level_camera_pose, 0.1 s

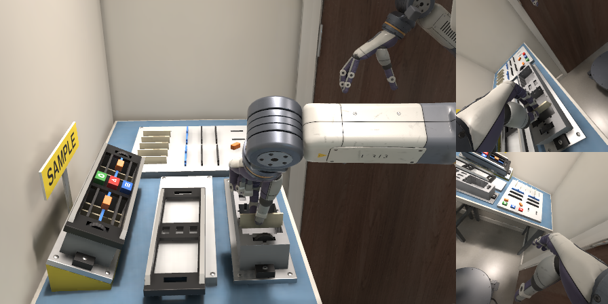R 360 332 1071, 9 98 -18, -97 13 20, 96, tips 15 -12 123, 21 106 124, 4 106 125, -13 107 122, -28 104 102. L 55 405 605, -8 100 3, 3 3 -100, 0, tips 15 -40 124, 23 -54 125, 6 -53 125, -10 -43 56, -22 -42 51. Base. Camera 470, 0 44 90, 100 -1 0
R590583518509598482403513520096t500500500i500500500m500500500r500500500l500500500 L514601401492600503503503400000t500500500i500500500m500500500r500500500l500500500 B500500500

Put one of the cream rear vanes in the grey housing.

L514604401t502488496i499506498m500505498l501501501
